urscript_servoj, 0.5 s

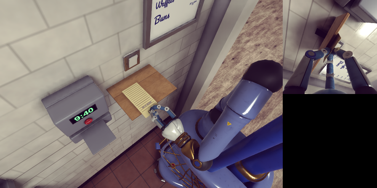R joints -95 5 7 143 -80 97 148, 255 261 6, 100 -1 0, 0 0 100, 0, tips 0 -7 146, 5 4 146, -6 4 145. Torso joints 516. Camera 37 509 600, 43 -36 -83, -63 -78 1
servoj([-1.6606, 0.0806, 0.1239, 2.4915, -1.3906, 1.6976, 2.5825])
rq_move(255)
set_thumb([0.000, -0.007, 0.146])
set_index([0.005, 0.004, 0.146])
set_middle([-0.006, 0.004, 0.145])
set_torso([0.516])

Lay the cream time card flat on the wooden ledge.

servoj([-1.6554, 0.0892, 0.1202, 2.4974, -1.3974, 1.6912, 2.5958])
set_thumb([0.000, -0.002, 0.144])
set_index([-0.001, 0.000, 0.143])
set_middle([0.000, 0.000, 0.142])
